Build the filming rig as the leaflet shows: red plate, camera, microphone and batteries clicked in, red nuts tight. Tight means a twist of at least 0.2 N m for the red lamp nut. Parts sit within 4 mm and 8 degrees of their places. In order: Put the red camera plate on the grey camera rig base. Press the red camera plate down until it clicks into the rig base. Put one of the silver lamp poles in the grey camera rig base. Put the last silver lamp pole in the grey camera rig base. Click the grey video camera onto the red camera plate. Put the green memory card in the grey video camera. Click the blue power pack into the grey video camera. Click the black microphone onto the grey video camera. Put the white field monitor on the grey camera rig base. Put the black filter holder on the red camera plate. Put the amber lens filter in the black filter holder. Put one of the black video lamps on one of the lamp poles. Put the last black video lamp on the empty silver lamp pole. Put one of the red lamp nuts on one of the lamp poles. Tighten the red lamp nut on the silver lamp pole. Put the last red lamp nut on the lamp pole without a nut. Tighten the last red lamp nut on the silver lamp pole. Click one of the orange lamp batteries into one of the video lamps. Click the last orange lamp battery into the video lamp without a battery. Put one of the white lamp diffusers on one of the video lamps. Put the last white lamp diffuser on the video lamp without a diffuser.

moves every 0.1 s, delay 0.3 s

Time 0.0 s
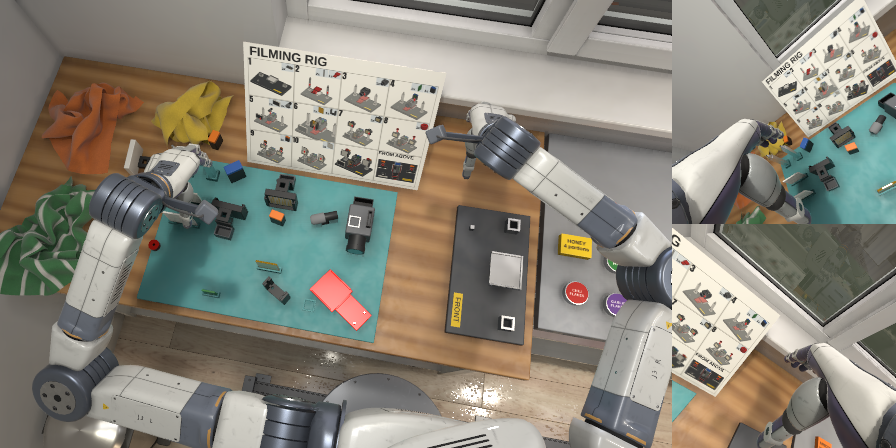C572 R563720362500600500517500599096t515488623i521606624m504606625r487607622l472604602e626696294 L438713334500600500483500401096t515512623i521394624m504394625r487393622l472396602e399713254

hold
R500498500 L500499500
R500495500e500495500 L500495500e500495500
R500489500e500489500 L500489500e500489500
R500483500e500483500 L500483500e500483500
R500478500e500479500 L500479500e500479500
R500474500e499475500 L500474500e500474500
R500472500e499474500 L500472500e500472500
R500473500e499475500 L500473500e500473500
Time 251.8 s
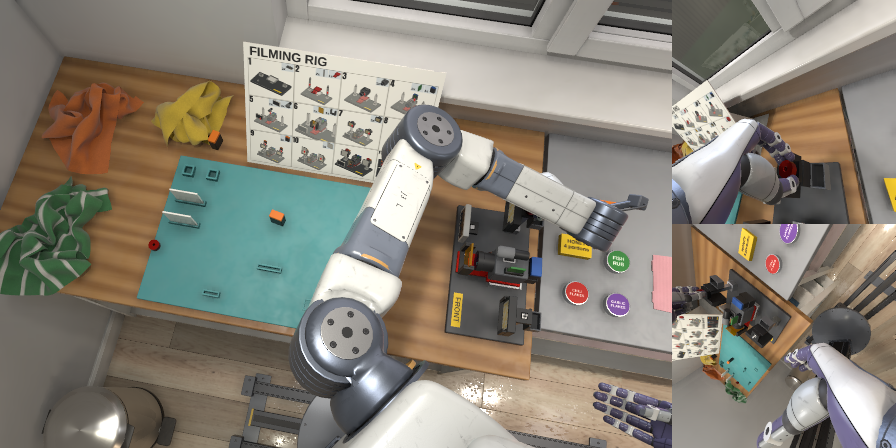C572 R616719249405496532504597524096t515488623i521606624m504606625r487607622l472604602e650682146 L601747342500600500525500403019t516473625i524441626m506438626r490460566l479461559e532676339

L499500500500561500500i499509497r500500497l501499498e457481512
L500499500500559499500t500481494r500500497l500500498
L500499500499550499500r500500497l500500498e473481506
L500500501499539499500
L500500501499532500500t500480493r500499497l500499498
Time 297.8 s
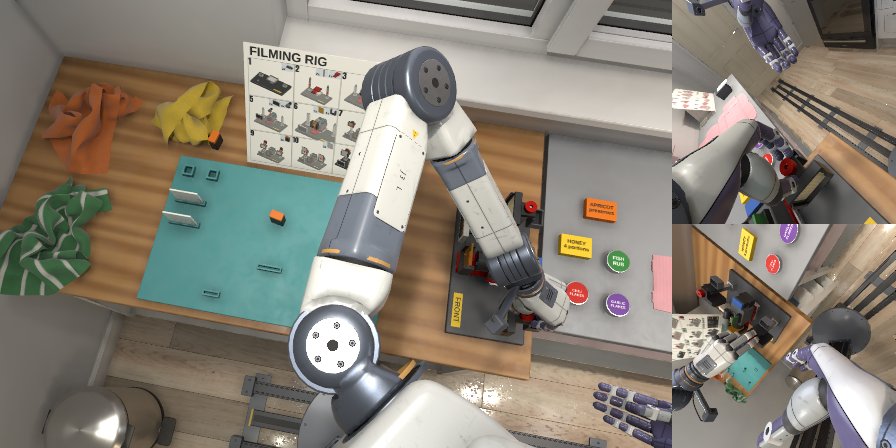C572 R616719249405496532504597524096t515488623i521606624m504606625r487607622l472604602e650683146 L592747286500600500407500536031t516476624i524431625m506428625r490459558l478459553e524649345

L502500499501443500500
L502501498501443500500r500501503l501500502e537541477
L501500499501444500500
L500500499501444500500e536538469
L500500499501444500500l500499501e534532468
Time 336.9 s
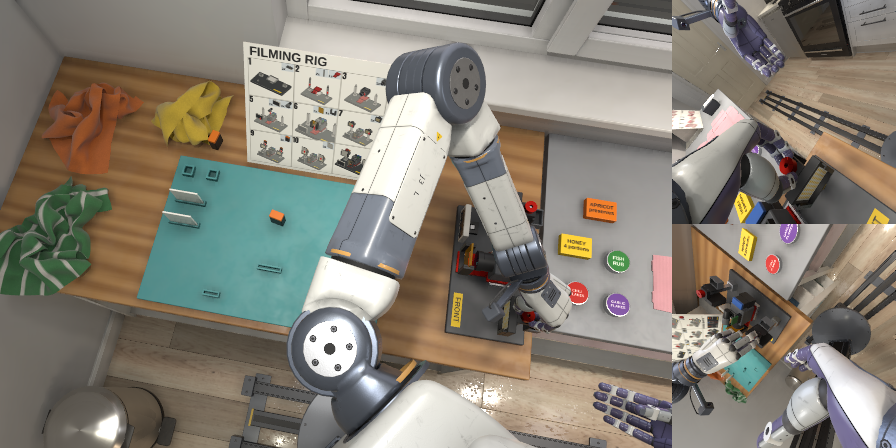C572 R616719249405496532504597524096t515488623i521606624m504606625r487607622l472604602e650683146 L593747287500600500417500556016t516469624i524437625m506439626r490458556l478458550e531641342

Lt499490498i499505499m500505498
L500499499500498500500t499500500i500501500m500501500
L500499499500493500500t500502500i500498500m500498500
L500500499500485500500t500503500i500495500m500496500
L500500499500471500500t500508499i500490499m500489499r500501502l500501501
L499500500500456500500t500508499i500492500r500503503l501502505
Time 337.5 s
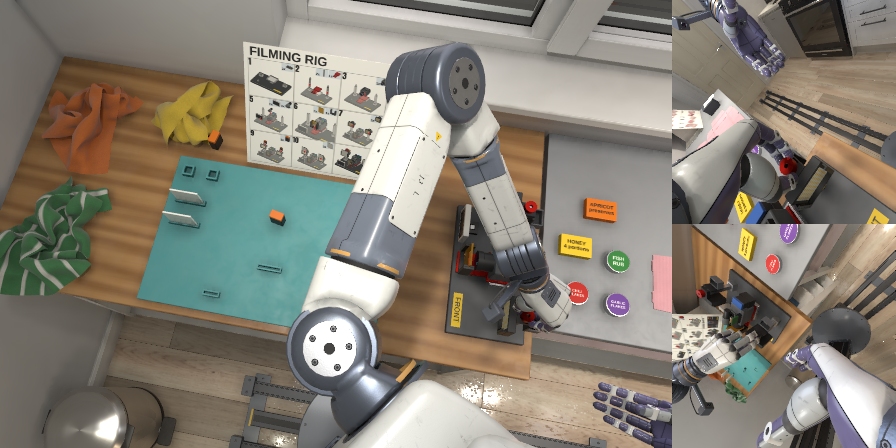C572 R616719249405496532504597524096t515488623i521606624m504606625r487607622l472604602e650683146 L593747287500600500417500556018t516471625i524437625m506438626r490458556l478458550e531642342

L499500501500447500500t500505500i500496500m500494500r500501506l500501504e479563501
L500500502501444499500t499501500r500501504l501502504
L501500500501444499500r500500503l500501504e519545486
L501500499501444500500r500500502l501501504
L502500499501444500500r500500502l500500503e536539476
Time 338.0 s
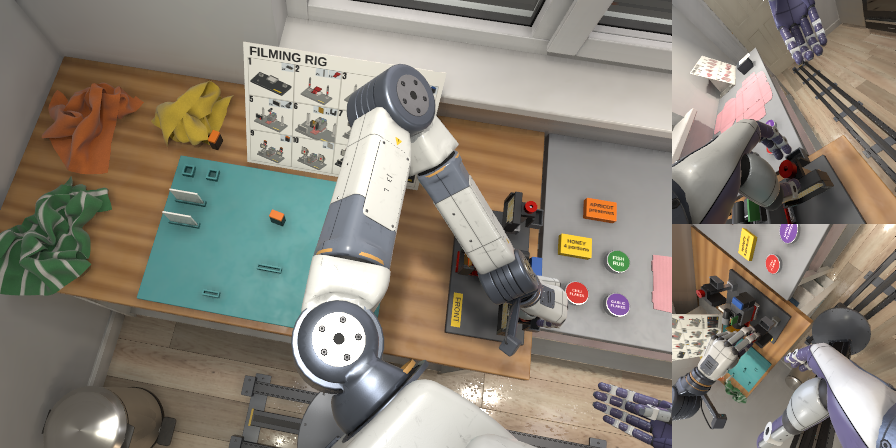C572 R616719249405496532504597524096t515488623i521606624m504606625r487607622l472604602e650683146 L592747287499600500400499506037t516479624i524427625m506427625r490460559l478460554e519663346

L501500499501443500500r500500502
L500500499501444500500r500500502e534539468
L499501499500444500500r500500502e536525469
L500501499500444501500e545498475
L501500498501447501500e548477481
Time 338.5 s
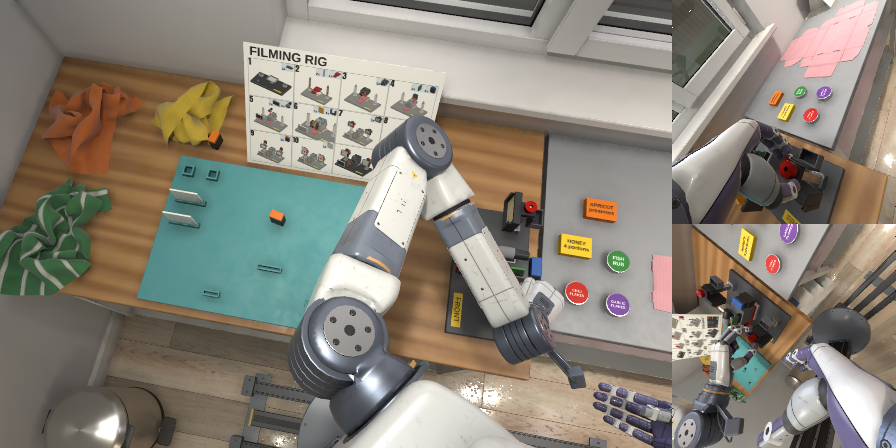C572 R616719249405496532504597524096t515488623i521606624m504606625r487607622l472604602e650683146 L593747287500600499435500424036t515479624i524428625m506427626r490460564l478461559e531684336

L502498499502465501500e535476488
L501499500501484501500
hold
hold
L499500500
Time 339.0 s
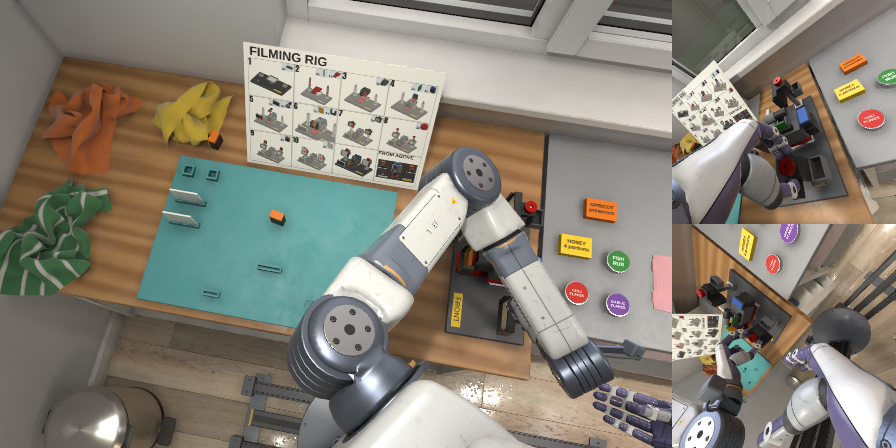C572 R616719249405496532504597524096t515488623i521606624m504606625r487607622l472604602e650683146 L593747287500600500515500401036t515479624i524428625m506427626r490460566l478461559e550683326

hold
L501500499
L501501499
hold
hold
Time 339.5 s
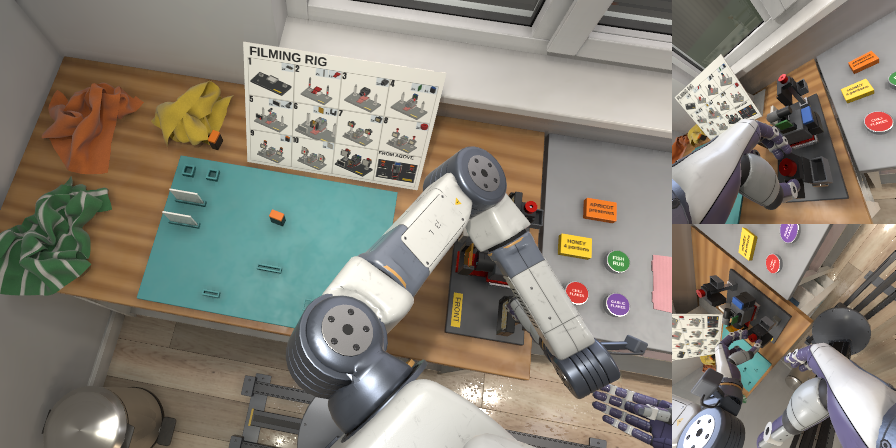C572 R616719249405496532504597524096t515488623i521606624m504606625r487607622l472604602e650683146 L593747287500600500517500401036t515479624i524428625m506427626r490460566l478461559e550683326

hold
hold
hold
L500500501500501500500t500496500i500504500m500506499
L499501501
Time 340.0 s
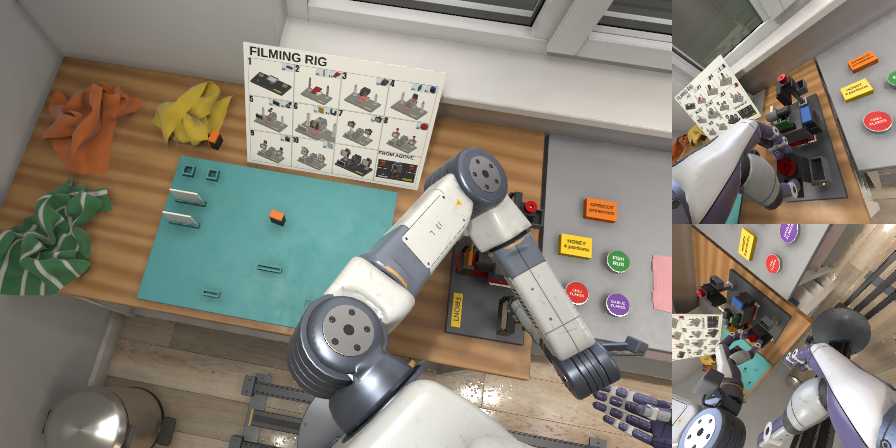C572 R616719249405496532504597524096t515488623i521606624m504606625r487607622l472604602e650683146 L593747287500600500517500401036t515479624i524428625m506427626r490460566l478461559e550683326

L499501501500502500500t500496500i500504500m500505500
L499500500500503500500t500497500i500504500m500504500
L500500500500506500500t500497500i500504500m500504500
L500500500500510500500t500497500i500504500m500505500
L500500500500519500500t500497500i500504500m500505500e498486508
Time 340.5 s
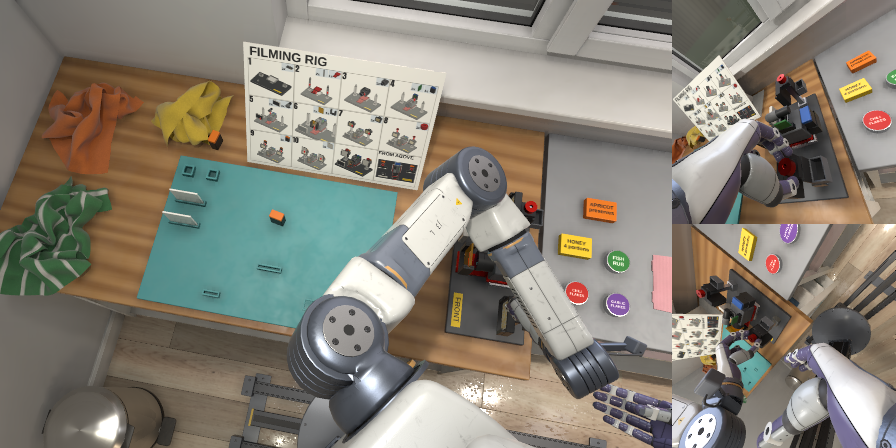C572 R616719249405496532504597524096t515488623i521606624m504606625r487607622l472604602e650683146 L593748287499600500515500401027t515475624i524432625m506433625r490460566l478461559e550683326

L500500500500530499500t500496500i500504500m500505500
L500500500500544499500t500501500i500505500m500499500e490470519
L500500501500554500500t500497499i499501499m500501499
L500499501500559500500t500489497i499504498m500505498r500499498l501500499e477459525
L500499500500560500500t501480494i498506497m500510496r500500497l501500497
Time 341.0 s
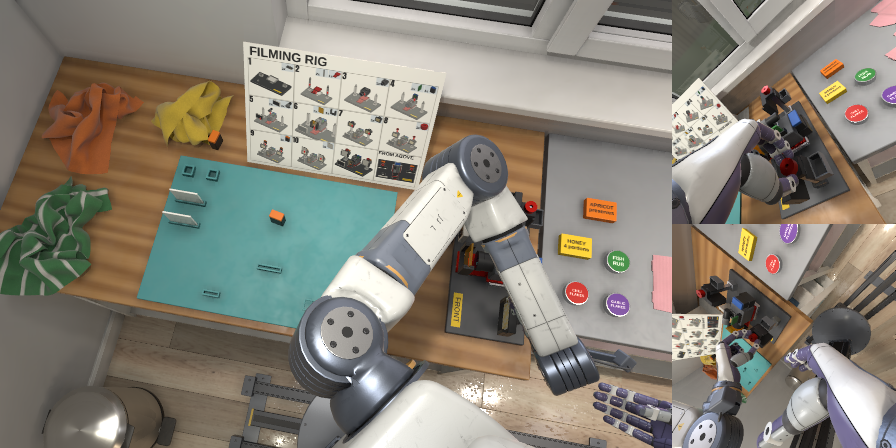C572 R616719249405496532504597524096t515488623i521606624m504606625r487607622l472604602e650683146 L593748287500600500484500401019t515472624i524437625m506439626r490460566l478461559e549679329

L499499499499560500500t501480494i499508498m500510496
L499500500499561500500t500481494r500500497l501500497e452476524
L499499500499560500500m499510496r500500497e450486520
L499500501499560500500l500499498e461484514
L500500500499560500500r500500497l500500498
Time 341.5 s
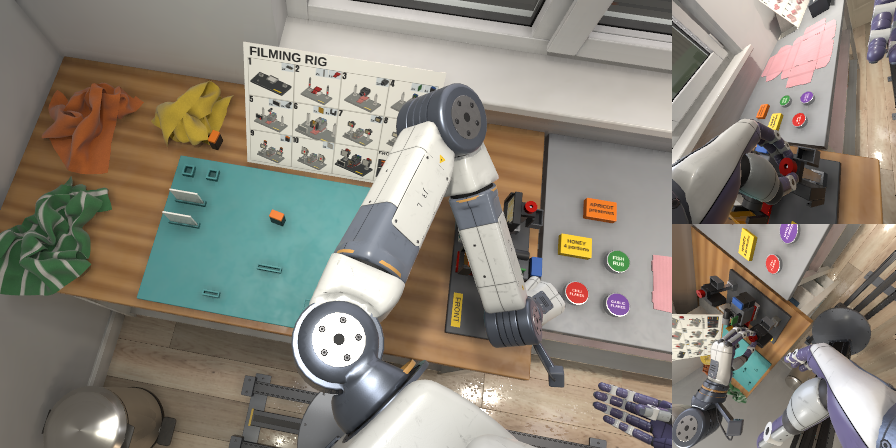C572 R616719249405496532504597524096t515488623i521606624m504606625r487607622l472604602e650683146 L593748287499600500409499458017t517470624i524438625m506439625r490460563l479461557e537661340

L502500500499556499500
L503499500499538499500t499482494r500499497l500499498
L502499501499517500500
hold
Li498508497r500499499l500499499
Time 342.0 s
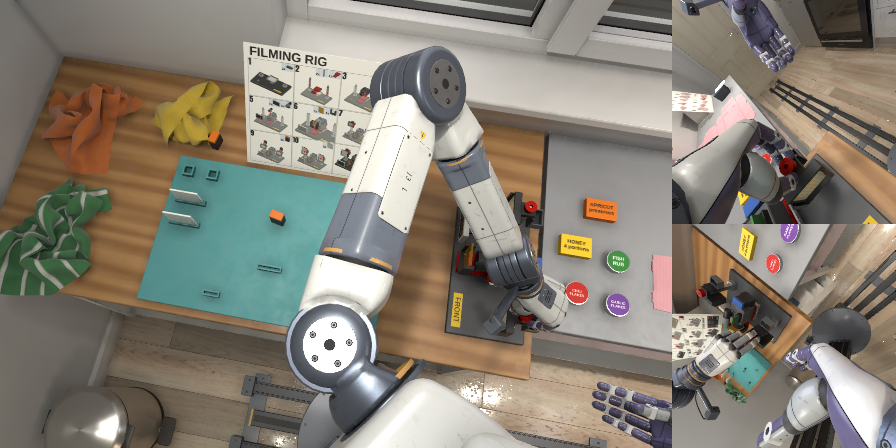C572 R616719249405496532504597524096t515488623i521606624m504606625r487607622l472604602e650682146 L592748286500600501414500551016t517470624i524439625m505439625r490460559l479461553e527647344

hold
hold
Lt498482494r499499499l500499499
hold
hold
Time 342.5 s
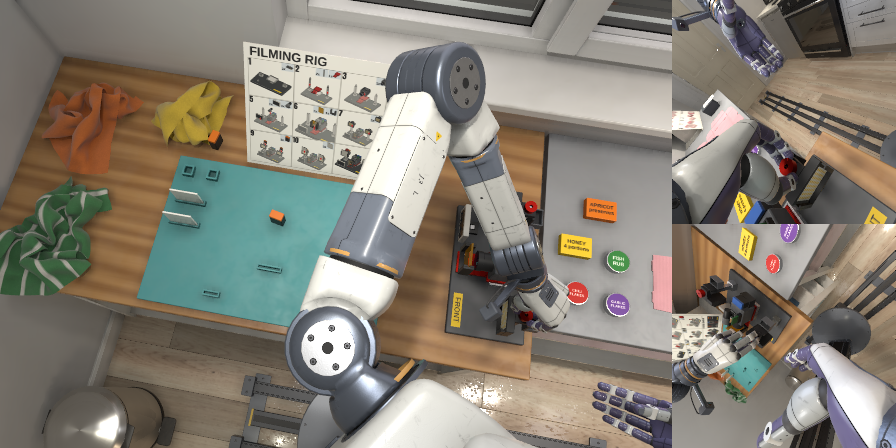C572 R616719249405496532504597524096t515488623i521606624m504606625r487607622l472604602e650683146 L592748287500600500418500557016t516470624i524438625m505439625r490459557l478459552e532641342

hold
L499499501500499500500t499487496i499506498m500508497r500499500
L500499501500497500500t500495499i500502499m500503499
L500499500500493500500t500501500i500499500m500499500r500501500
L500499499500486500500t500503500i500497500m500497500r500501500
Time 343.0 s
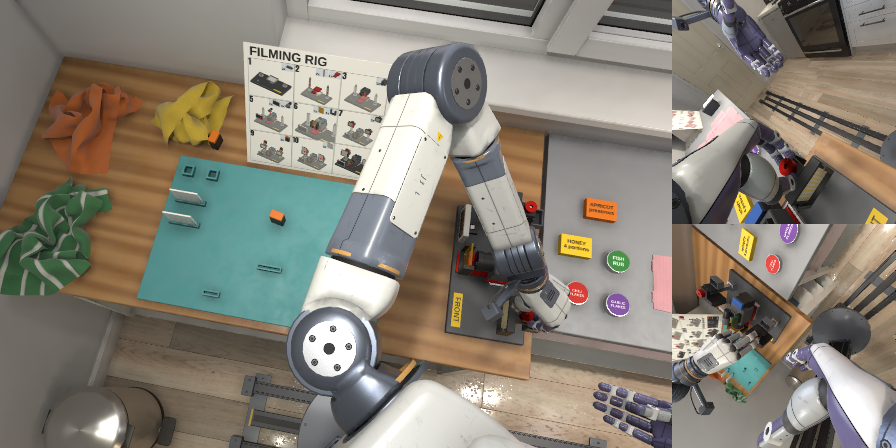C572 R616719249405496532504597524096t515488623i521606624m504606625r487607622l472604602e650682146 L592748287500600500417500556016t515470624i524439625m505439625r490458556l478458551e532641342

L499500499500471500500t500504500i500495500m500495500
L498500500500456500500t500508500i500490500m500489499r500501504l500502503e468558509
L498500501500446500500t500506500i500492500m501491499l501503505
L500499501501444499500t500503500m501495500r500501507l500501503e502551494
L501500500501444500500l501502503
